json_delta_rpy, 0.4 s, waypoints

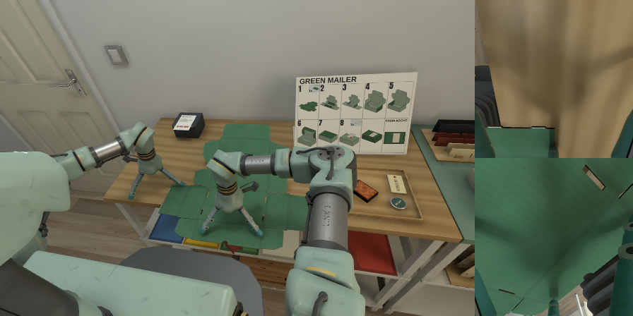R 433 -8 804, -9 0 -100, -99 -10 9, 142, tips 0 -109 127, 92 53 133, -92 53 133. L 554 332 811, -1 14 -99, 85 52 7, 142, tips 0 108 127, 94 -54 130, -97 -57 127. Base. Camera 17 -189 1506, 69 22 -69, 20 -97 -11

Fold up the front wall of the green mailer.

{"right": {"position": {"x": -1.3, "y": -1.7, "z": 11.4}, "rotation": {"roll": -0.9, "pitch": 1.8, "yaw": -0.5}, "thumb": {"thumb_x": 0.0, "thumb_y": 1.5, "thumb_z": 1.7}, "index": {"index_x": 3.8, "index_y": 2.4, "index_z": -4.7}, "middle": {"middle_x": -4.0, "middle_y": 2.3, "middle_z": -5.1}}, "left": {"position": {"x": 10.4, "y": 1.9, "z": 13.2}, "rotation": {"roll": 0.2, "pitch": -0.2, "yaw": -0.5}, "thumb": {"thumb_x": 0.0, "thumb_y": 0.9, "thumb_z": -0.9}, "index": {"index_x": 1.2, "index_y": -1.5, "index_z": -1.5}, "middle": {"middle_x": -0.5, "middle_y": 1.6, "middle_z": -3.3}}, "base": {"forward": 0.1, "left": 0.0, "turn_left": 0.0}}
